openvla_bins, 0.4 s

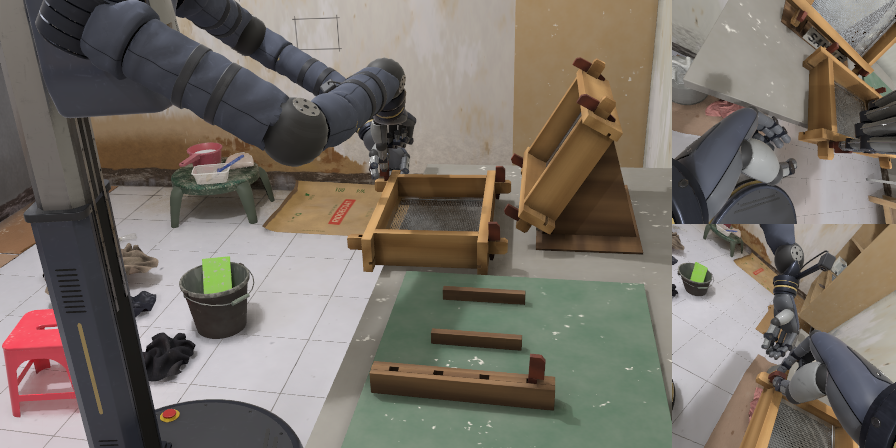R 96 -120 1490, 3 90 44, 22 -44 87, 0, tips 15 36 124, 16 54 125, 7 45 63, -10 43 56, -22 41 51. L 101 -94 1584, -25 72 -65, -90 -42 -12, 24, tips 15 -27 124, 21 -67 125, 4 -66 125, -13 -67 122, -28 -69 109. Camera 1413, -8 -91 -41

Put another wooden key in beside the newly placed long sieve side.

128 135 131 128 128 128 0 128 128 128 128 128 128 128 128 128 128 128 128 128 128 128 128 128 128 128 128 128 65 128 128 128 128 128 128 128 128 128 128 128 128 128 128 128
